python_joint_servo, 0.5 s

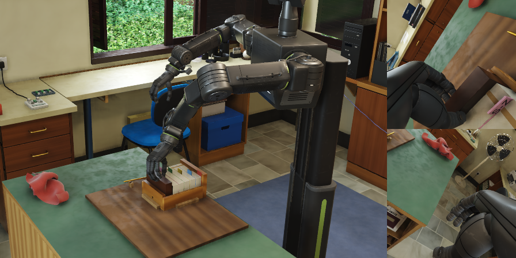R joints 83 99 -103 120 72 -36 13, 408 -403 1084, -1 0 -100, 97 26 -1, 42, tips 13 12 105, 18 66 105, 3 67 105, -10 67 102, -23 68 92. L joints 94 9 -133 93 58 -71 116, 517 86 984, -10 19 -98, -94 -35 3, 21, tips 12 -22 104, 17 -55 105, 3 -55 105, -11 -56 102, -23 -51 92. Torso joints 896. Base. Camera 823 1683 1835, -24 -89 -38, -97 25 3
right.servo_j([1.443, 1.723, -1.795, 2.096, 1.264, -0.627, 0.224])
right.gripper.move(0.042)
right.move_thumb(0.013, 0.012, 0.105)
right.move_index(0.018, 0.066, 0.105)
right.move_middle(0.003, 0.067, 0.105)
right.move_ring(-0.010, 0.067, 0.102)
right.move_little(-0.023, 0.068, 0.092)
left.servo_j([1.634, 0.162, -2.328, 1.623, 1.005, -1.234, 2.029])
left.gripper.move(0.021)
left.move_thumb(0.012, -0.022, 0.104)
left.move_index(0.017, -0.055, 0.105)
left.move_middle(0.003, -0.055, 0.105)
left.move_ring(-0.011, -0.056, 0.102)
left.move_little(-0.023, -0.051, 0.092)
torso.move(0.896)
base.move(0.000, 0.000, 0.000)

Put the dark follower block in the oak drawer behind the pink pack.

right.servo_j([1.394, 1.528, -1.787, 2.152, 1.188, -0.603, 0.037])
left.servo_j([1.716, 0.231, -2.315, 1.739, 1.006, -1.252, 2.014])
left.gripper.move(0.023)
left.move_thumb(0.012, -0.021, 0.104)
left.move_index(0.017, -0.056, 0.105)
left.move_middle(0.003, -0.056, 0.105)
left.move_ring(-0.011, -0.057, 0.102)
left.move_little(-0.023, -0.052, 0.092)
